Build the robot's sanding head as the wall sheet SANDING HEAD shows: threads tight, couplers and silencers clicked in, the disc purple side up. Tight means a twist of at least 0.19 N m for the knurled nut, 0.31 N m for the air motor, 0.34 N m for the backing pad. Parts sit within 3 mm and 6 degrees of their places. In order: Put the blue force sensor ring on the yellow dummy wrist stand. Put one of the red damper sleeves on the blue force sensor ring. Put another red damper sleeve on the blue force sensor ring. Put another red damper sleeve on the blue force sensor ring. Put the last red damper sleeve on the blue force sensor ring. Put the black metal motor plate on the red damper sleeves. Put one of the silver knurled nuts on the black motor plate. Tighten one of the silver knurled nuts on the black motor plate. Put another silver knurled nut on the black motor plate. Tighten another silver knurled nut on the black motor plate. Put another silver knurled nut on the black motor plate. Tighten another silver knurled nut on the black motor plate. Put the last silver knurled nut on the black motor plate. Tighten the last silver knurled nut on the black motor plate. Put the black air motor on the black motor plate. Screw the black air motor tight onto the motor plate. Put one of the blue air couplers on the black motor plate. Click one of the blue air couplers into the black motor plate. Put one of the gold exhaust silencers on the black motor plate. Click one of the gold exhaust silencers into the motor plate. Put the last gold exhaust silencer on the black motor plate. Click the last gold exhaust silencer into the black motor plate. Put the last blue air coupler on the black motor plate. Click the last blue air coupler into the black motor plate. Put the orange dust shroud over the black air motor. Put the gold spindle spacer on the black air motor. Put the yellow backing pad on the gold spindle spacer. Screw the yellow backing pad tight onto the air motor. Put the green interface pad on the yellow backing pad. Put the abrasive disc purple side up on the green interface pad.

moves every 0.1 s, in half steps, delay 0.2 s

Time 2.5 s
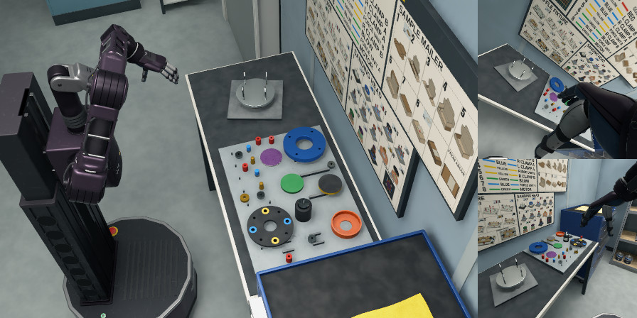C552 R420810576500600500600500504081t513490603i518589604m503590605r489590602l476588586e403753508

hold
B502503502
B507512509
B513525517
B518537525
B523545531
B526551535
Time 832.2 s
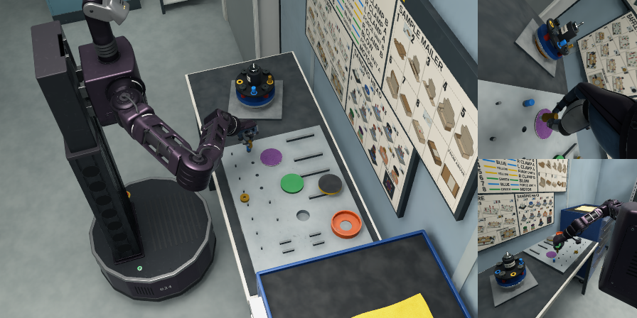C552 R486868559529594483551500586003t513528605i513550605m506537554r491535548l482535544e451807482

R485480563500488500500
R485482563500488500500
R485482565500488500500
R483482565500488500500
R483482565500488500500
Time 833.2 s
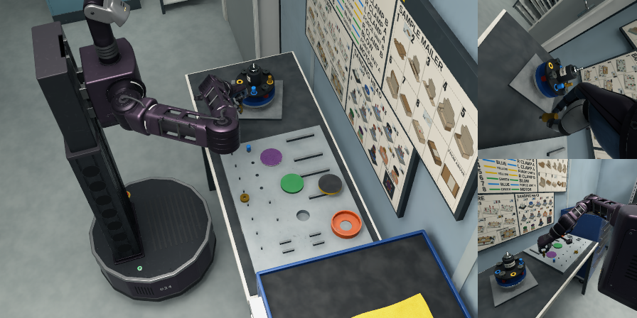C552 R478857592532594489531500595003t513528605i513550605m506537554r491535548l482535544e472799511

R491492565502480500500
R491496565502478500500
R492498568502478500500
R490498567502478500500
R491498565502480500500
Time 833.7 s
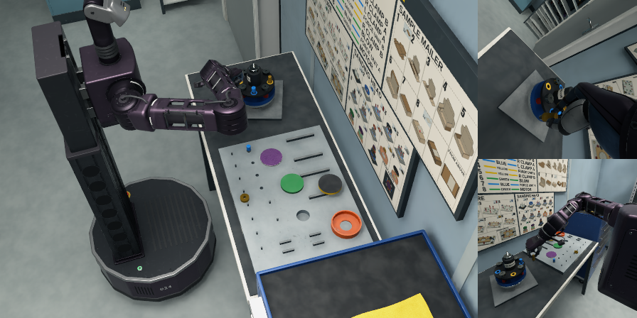C552 R476856609533594496515499599003t514528605i513550606m506537554r491535548l482535544e476798525

R493500564502480500500
R499504562502482500500
R503510556500488500500
R506516547
R509518537
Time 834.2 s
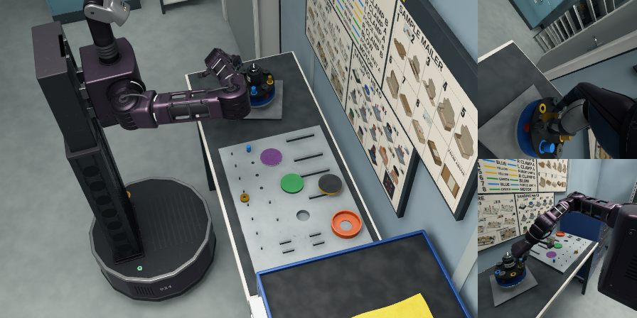C552 R476857625533594502499499600003t514528605i513550606m506537554r491535548l482535544e478798538

R508516527
R507510517
R503506510
R500502506
Rt499508498
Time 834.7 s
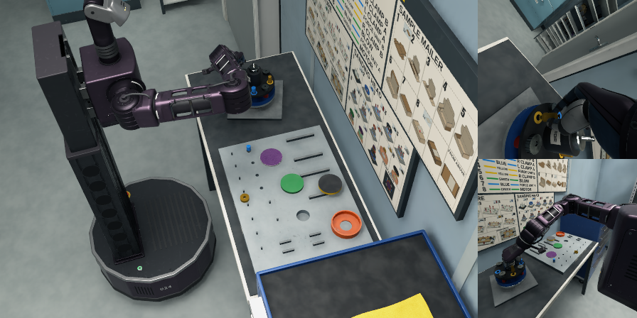C552 R478860631533594502499499600003t514528605i513550606m506537554r491535548l482535544e478801544

hold
hold
hold
hold
R498502500
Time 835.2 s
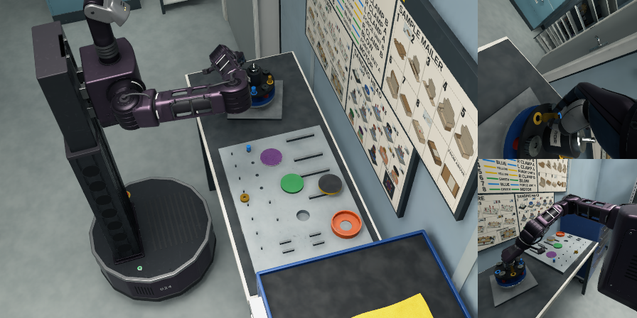C552 R478860631533594502499499600003t513528605i513550606m506537554r491535548l482535544e478801544

R498504500
R498504500500500498500
R498504502
R498504502
Rt501508497
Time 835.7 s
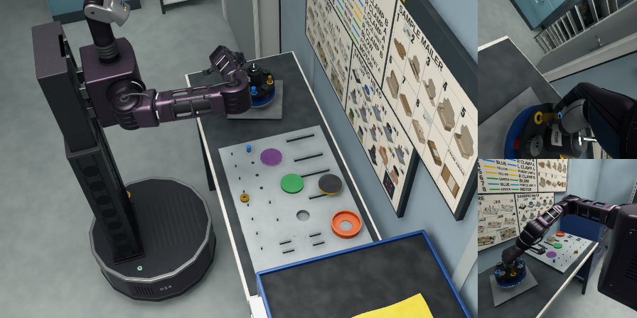C552 R478861631534594502499498600003t513528605i513550606m506537554r491535548l482535544e478801544

hold
R498500500
hold
hold
hold
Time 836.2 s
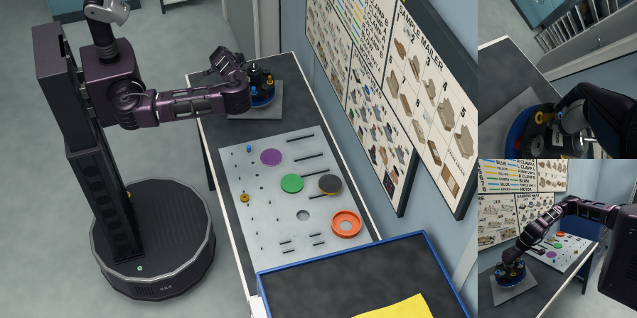C552 R478862631534594502499498600003t513528604i513550606m506537554r491535548l482535544e478802544

hold
R498500502
hold
R498502502
R498504502
R498504502
R498504502
R498504502
R498504502
R498504502t502506499i501493498
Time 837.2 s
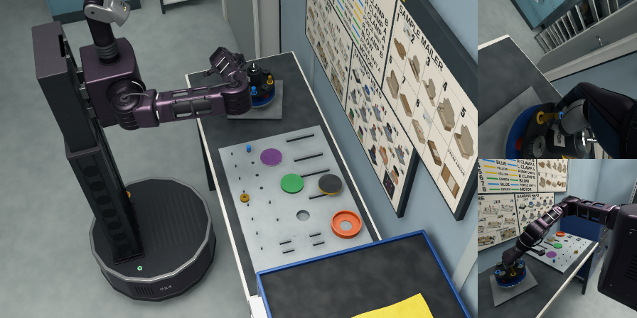C552 R478863631534594502499499600001t513530604i513549605m506537554r491535548l482535544e478803544

hold
hold
Rt500506498
hold
hold
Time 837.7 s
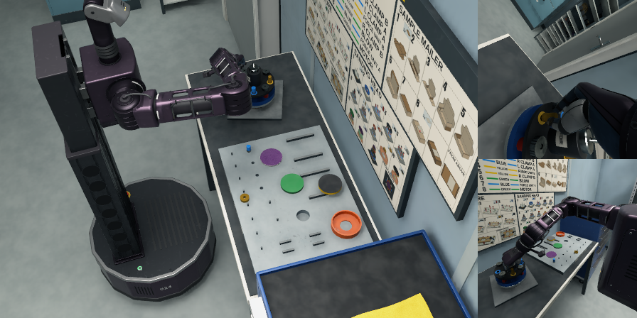C552 R478863631534594502499499600001t514529604i513548605m506537554r491535548l482535544e479803545

R498500500
R498502500
R498502502
R498504502
R498504502
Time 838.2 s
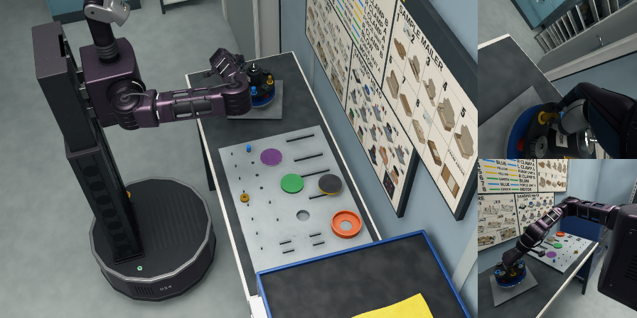C552 R478864631534594502499498600001t514529604i513549605m506537554r491535548l482535544e479804544

R498504502
R498502502
R498502500
R498502500
hold
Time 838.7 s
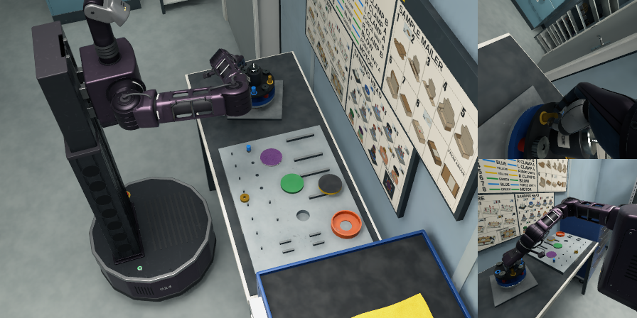C552 R478865631534594502499498600001t513529604i513548605m506537554r491535548l482535544e479804545

hold
Rt500503499i500497499
Rt501500500i500499500
Rt500498500i500502500
Rt500496500i499504500
R498500502t500492500i500508500m500500502r500499502l500499501
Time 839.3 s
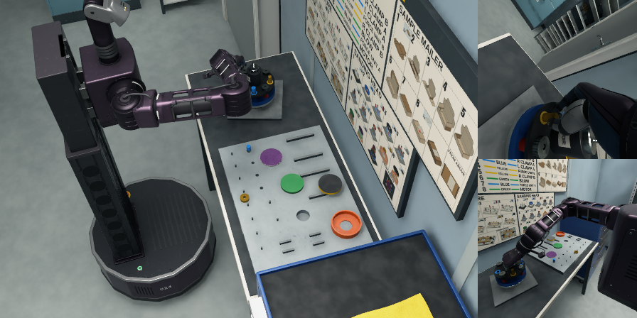C552 R478865631534594502499498600002t513529604i513549606m506537554r491535548l482535544e479804544

Rt500494500m500500505r500499504l500499503
Rm500500505r500499505l500499504
Rm500500505r500499505l500499504
hold
Rm500500502
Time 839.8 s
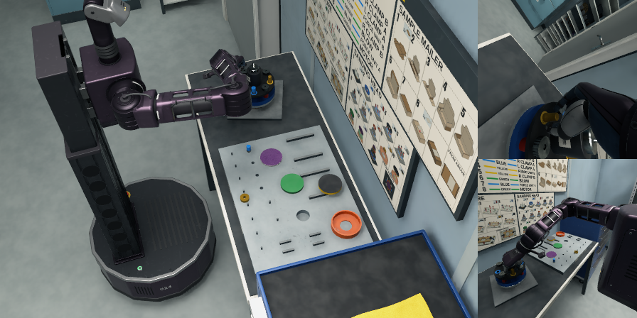C552 R478865631534594502499499600013t513522604i513557606m506537559r491534553l482534548e479804545

Rl500500501
hold
Rm500500501
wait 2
R498498502
R498496502
R498492502
R498488500
R498486500
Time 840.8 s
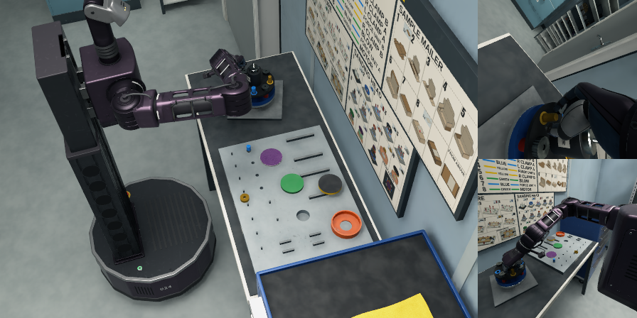C552 R478864632534594502499498600013t513521604i513558606m506537563r491533555l482533550e479804545

R498484500
R500484500
R500486498
R500490498
R500492500
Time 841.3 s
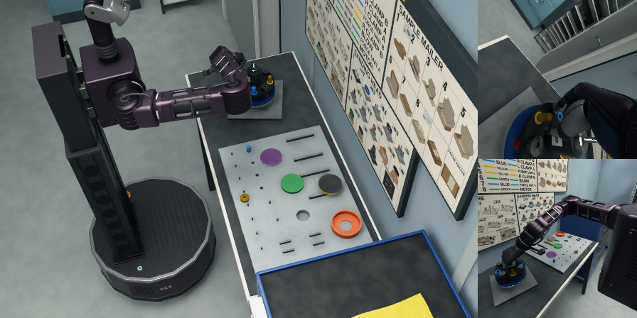C552 R478861631534594502499498600013t513521604i513558606m506537563r491533555l482533550e478801544

R500494502
hold
R498498502
R498498500
hold
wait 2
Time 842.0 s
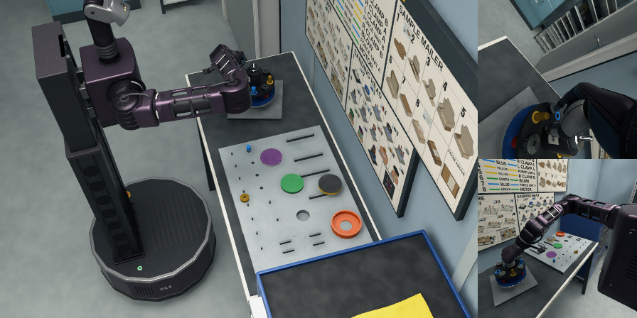C552 R479859631534594502499498600013t513521604i513558606m506537563r491533555l482533550e478800544

hold
hold
R496500502
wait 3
Rt503501501i499504500m500500501
Rt523512498i500521499m499499513r500500506l500500501
Rt539529487i503540493m498524538r499506527l500499512
Rt538543473i507548484m498569536r496540545l494518534
Rt516549464i508539478m499585510r493577527l485555530
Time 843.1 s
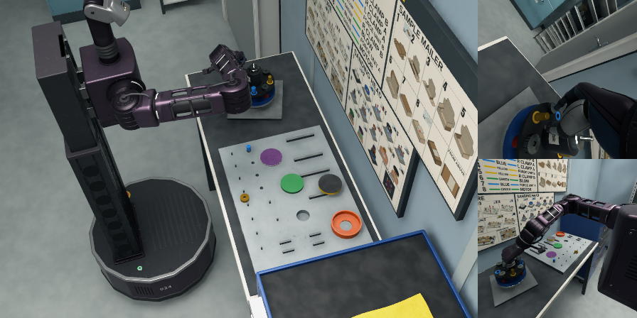C552 R478859631534594502499498600014t528527604i513571606m505535572r491533559l482533551e478800544

Rt496540468i507522483m500562487r492577499l484567507
Rt488523482r500545484l489546490
Rt494507495i500500501m500505496l497517490
Rt498495505i495481516m500482511r502496503l500502499
Rt495483510i491453524m500442512r502464514l502485508
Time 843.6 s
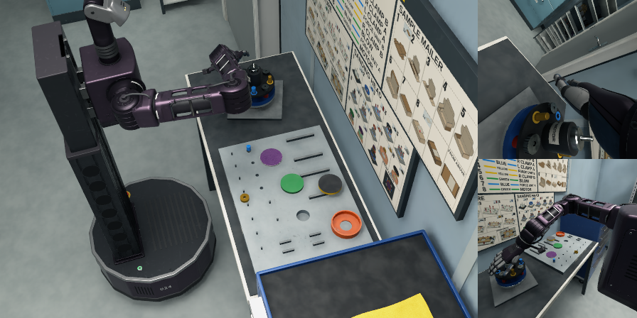C552 R478859631534594502499499600024t552584563i522619583m503623592r483615589l466596578e478800544

Rt485471510i494434518m501420483r505428499l510450506
Rt475463501i498443505m502439461r506429467l514438481
Rt476468495m501473463r504458459l511456465
Rt485481495i501487497l507485470
Rt494493497i500496499m500499494
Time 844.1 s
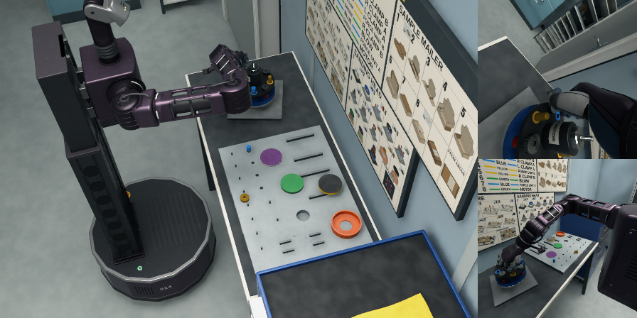C552 R478859631534594502499498600000t534558574i514554608m504542581r490545586l474548581e478800544

Rt498498499i500497499r500500495l501500496
Rt499499499r500500496
R498500500t499499499
R498502500t498499498
R498504500
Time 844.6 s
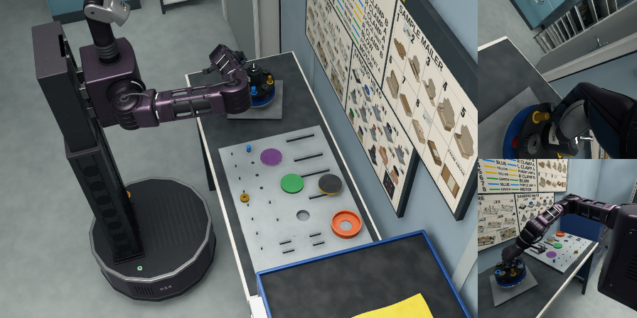C552 R478859631534594502499498600000t520538569i514540605m505536563r492533556l481532550e478800544

R498504500
R498504500
R498506502
R498508502
R498506502
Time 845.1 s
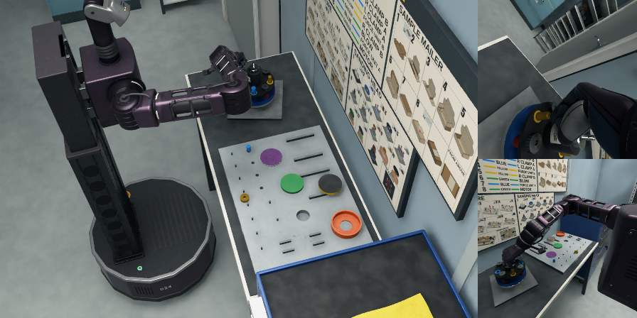C552 R478860631534594502499498600000t518537567i514540605m505536563r492533556l482532550e478801543

R500506500
R500508500
R500508498i500499500
R500510498
Ri500501500
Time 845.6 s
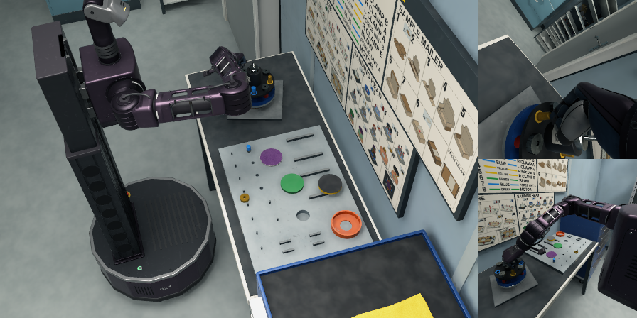C552 R478861631534594502499498600000t518537567i515539604m505536563r492533556l482532550e478802543

hold
R500512500
Ri500501500
Ri500501500
R500510498i500501500
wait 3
R500512498i500502501
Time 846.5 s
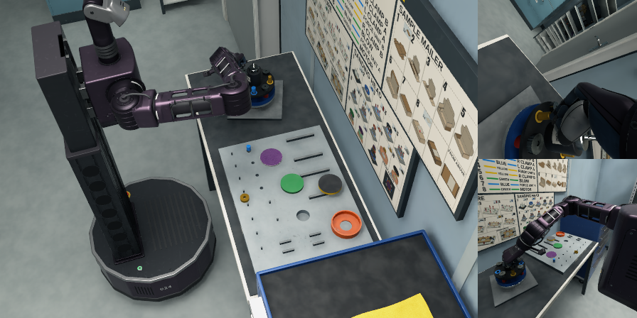C552 R478861631534594503499498600000t518537568i515539604m505536563r492533556l482532550e478802543

hold
R500514498i500503501
R500516498i499504501
R500518500i499504501
hold
Ri499504501
R500518498
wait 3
R500516500
R500512500
R500508500
R500502500
R498496500
R498494502i499505501
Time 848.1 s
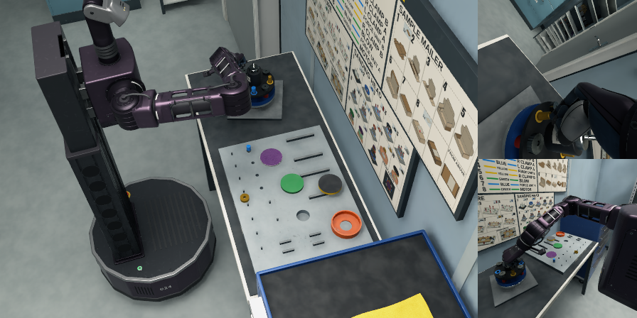C552 R479861631534594502499498600000t518536568i515539604m505536563r492533556l482532550e478802543

R498490504i499503501
R496492504i500501500
R496494504
R496496504
hold
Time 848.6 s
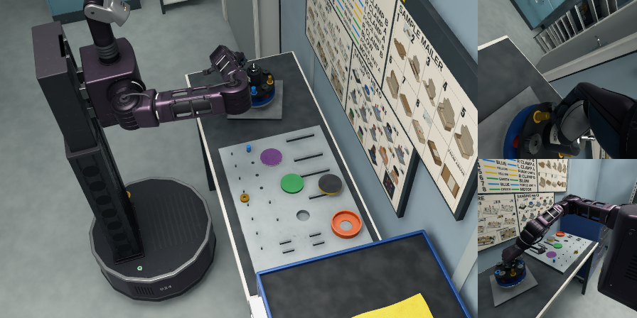C552 R478860631534594502499499600000t518537568i515539604m505536563r492533556l482532550e478801544

Ri500501501
hold
hold
R498500502t500501502i499504501
Rt499499515i498515504
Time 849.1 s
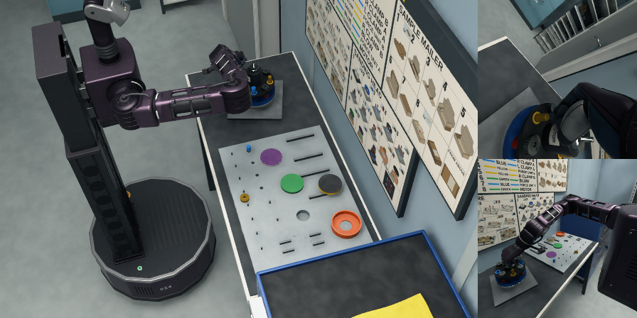C552 R478860631534594502499499600000t518537568i515539604m505536563r492533556l482532550e478801544

Rt497484532i497532503
Rt496464533i499541499
Rt496456519i500534496
Rt498469505l501500500
Rt499485499
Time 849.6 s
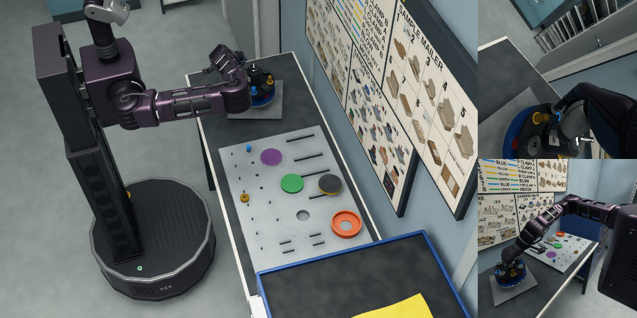C552 R478860631534594502499498600029t514514603i512574608m505536563r492533556l482532550e478801544

Rt500494499
hold
Rt500499500i500499500
Rt500502501i500499500
R498502502t500508501i500496500
R498504502t500512501i500498500
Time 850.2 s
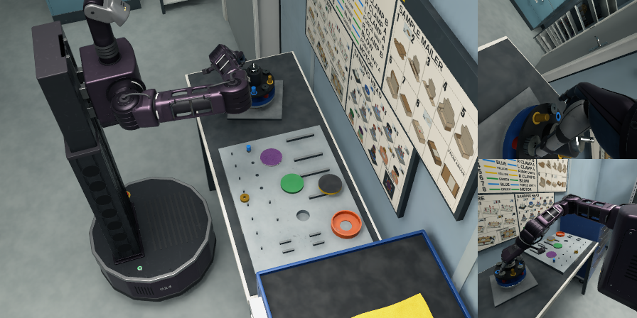C552 R478860631534594502499498600058t513490603i513584605m505536563r492533556l482533550e478801544

R496508502t500510500i500495499
R496510502t500511500i500495499
R498512502t500512500i500495498
R498512502t500512500i500492499
R498510502t500510500i500489500
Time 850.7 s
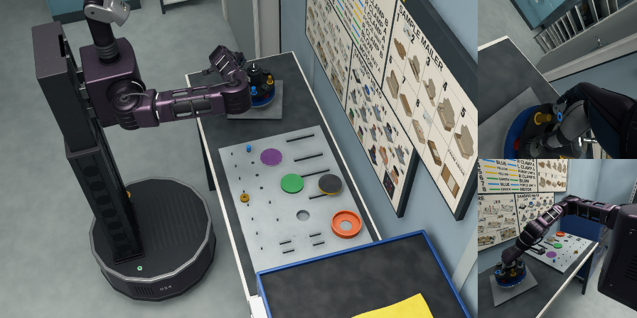C552 R478861631534594502499498600037t513506605i513574606m505536563r492533556l482533550e478802544

R498510500t500509500i500488500
R498508500t500501500i500496500
R498508500t501513497i501485497m500500498r500500498l500501499
R498506502t500501500i500497500m501500500r500500499l500501500
R498504502t501514496i502485496m500500499r500501498l500500499
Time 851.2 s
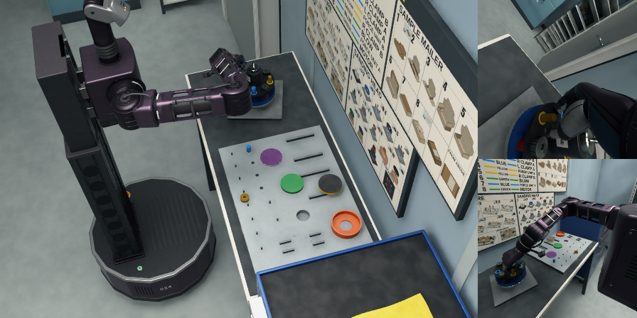C552 R478864631534594502499498600019t513518605i513562605m505536563r492533556l482533550e479804544

R498502502t499497501i499503501m500500501r500500501l500500501
Rt500507498i500493498m500500499r500501500l500500499
Rt499494502i498507502m500500501r500500501l500500501
hold
Rt499494501
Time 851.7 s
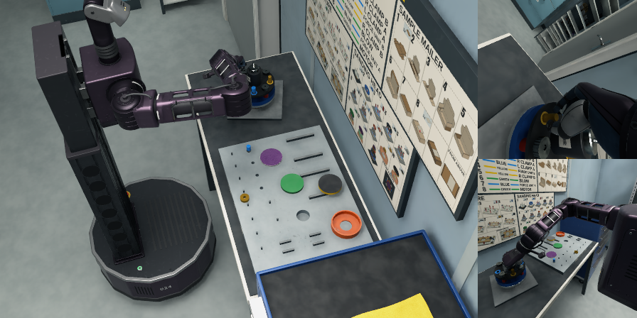C552 R478865631534594502499499600005t513526603i513551604m505536561r492534555l482533549e479805545

Rt500498500i500502500
Rt500507500i500495500
Rt500506500
Rt500505500i500495500
Rt500505500i501494500
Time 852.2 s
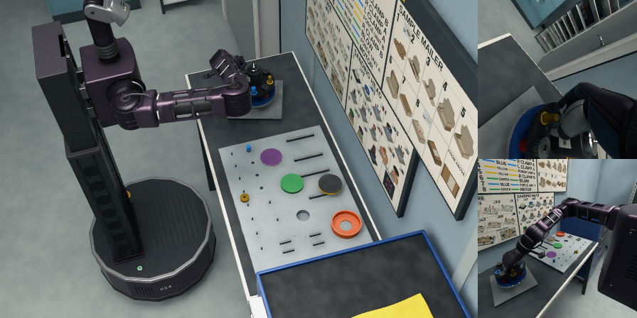C552 R478865631534594502499498600009t512524605i513555605m505536563r492534555l482533550e479805545

Rt500500499i501495500
Rt500499500i501494500
Rt500505499i500496499m500500499l500500499
Rm500500498r500500498l500500498
hold
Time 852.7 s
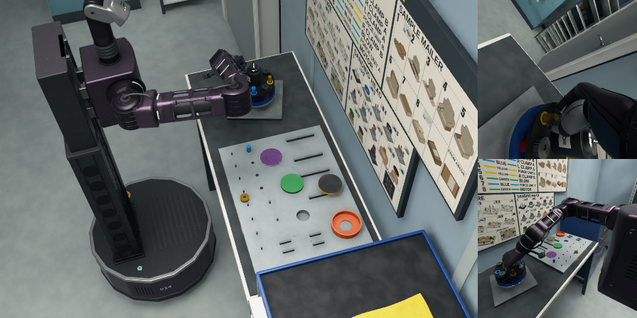C552 R478865632534594502499498600004t512526605i513549606m505536562r492534555l482533550e479805545

Rm500500498r500500498l501500498
Rm500500498
Rr500501499
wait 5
R498498502
hold
R498496502
hold
hold
hold
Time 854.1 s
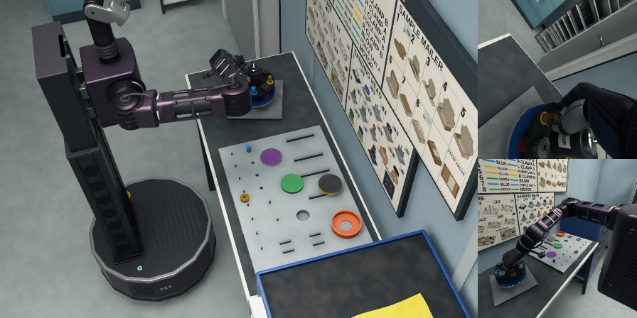C552 R478865632534594502499498600004t512526605i513550606m505537559r492535553l482533547e479804545

Rt500502499i500498499
Rt500501500i500499500
Rt500498500i500502500
Rt500496500i499504500
Rt500491499i499511499m500500501r500500501l500500501
Rt500493500m500500502
Rt500496500i500506500r500500502l500500501
Ri500501500m500500502l500500501
Rt500501500l500500501
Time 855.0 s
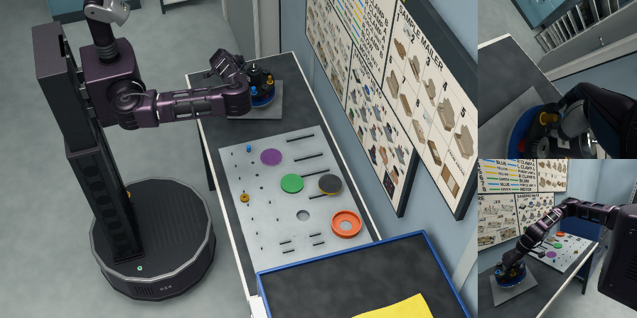C552 R478864632534594502499498600018t512518605i512560605m505536561r492534554l482533549e479804545

Rr500499501l500500501
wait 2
R496490500
R494480498
R491464491500502500500
R490456481500504500500
R491466457500516500500
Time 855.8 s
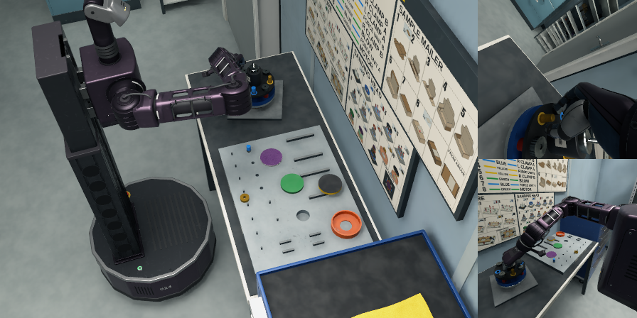C552 R477861631534594502499498600017t512519605i512560605m505536562r492534555l482533550e478802544

R495484435498528500500
R499496420498534500500
R501500416498534500500
R503502416498534500500
R505504416498534500500
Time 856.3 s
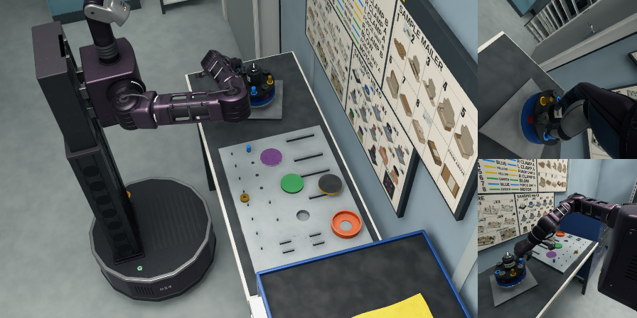C552 R476856614533594494521499598017t512519605i512560605m505536562r492534555l482533550e478800531

R509512416498536500500
R513520417498536500500
R517524417498534500500e482504444
R521526419498534500500t500499500e480494448
R520526421498534500500e480494448
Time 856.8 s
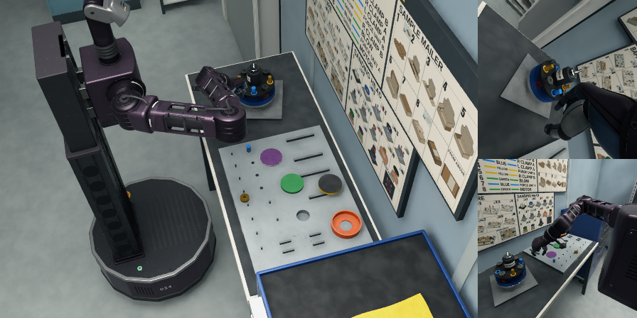C552 R479860592530594484549499587017t512519605i512560605m505536562r492534555l482533550e474802515

R520526421498536500500i500501500e478510446
R518528425498534500500
R515540433498528500500
R510550451500518500500
R505558468
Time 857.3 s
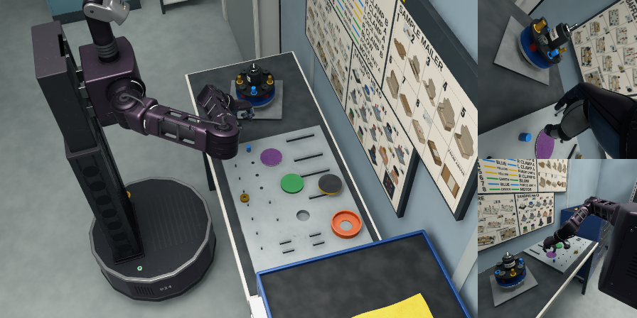C552 R484868572524594476572500569018t512518605i513561605m505536562r492534555l482533550e468805503

R501554482
R499544490
R498532494
R498520496
hold
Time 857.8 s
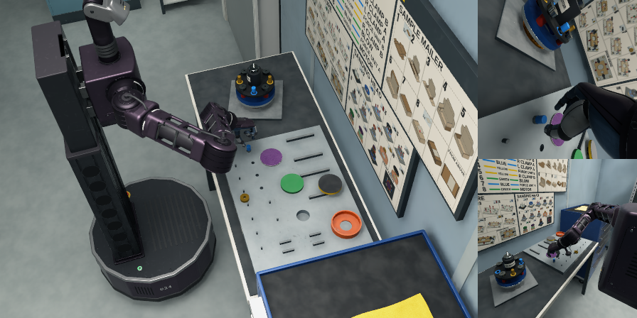C552 R485880567523594475574500567018t512518605i513561605m505536562r492534555l482533550e466813499

hold
R500500502
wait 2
R498500502
R498502502
R496504500
R496506500t500502500i500499500
